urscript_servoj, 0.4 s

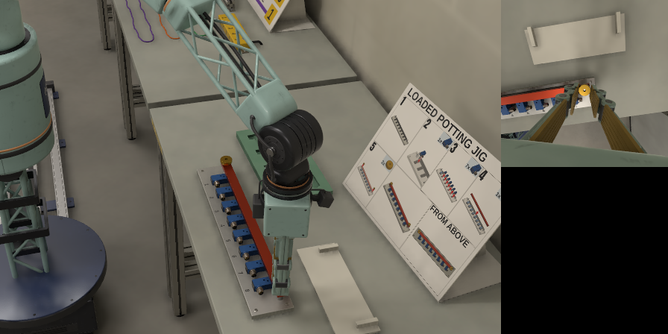R joints 60 65 59 0 56 -42, 546 -882 919, 0 0 -100, -30 -95 0, 28. Torso joints 227. Base. Camera 179 -1823 1957, 24 76 -60, 96 -29 2
servoj([1.0411, 1.1390, 1.0325, -0.0018, 0.9718, -0.7334])
rq_move(214)
set_torso([0.227])
set_base([0.000, 0.000, 0.0000])

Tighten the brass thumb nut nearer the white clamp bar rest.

servoj([1.0424, 1.1379, 1.0365, 0.0004, 0.9639, -0.0605])
rq_move(233)
set_base([0.000, 0.000, 0.0001])
